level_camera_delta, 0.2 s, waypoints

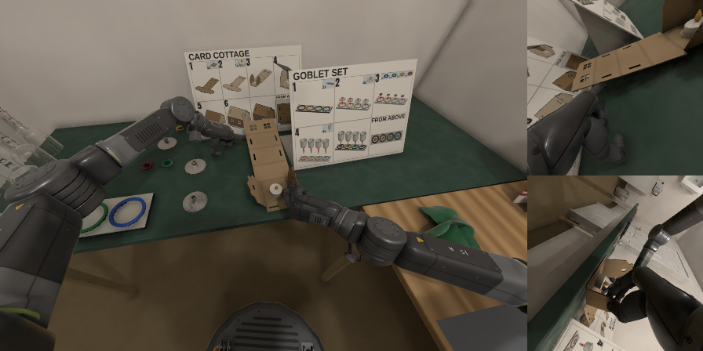R 83 411 295, -20 20 96, -98 0 -20, 0, tips 16 37 124, 26 48 124, 6 50 123, -10 43 56, -22 42 51. L -138 465 501, 2 100 1, -90 3 -44, 61, tips 16 -18 107, 27 -144 97, 6 -43 74, -10 -40 66, -22 -39 60. Base. Head 3 40. Camera 473, -1 77 64, 100 1 0

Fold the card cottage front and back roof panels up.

R499503504492500498500t506527488i493487493m498485490r500500500l500500500 L505491499505503490500t500500500i500500500m500500500r500500500l500500500 B500500500
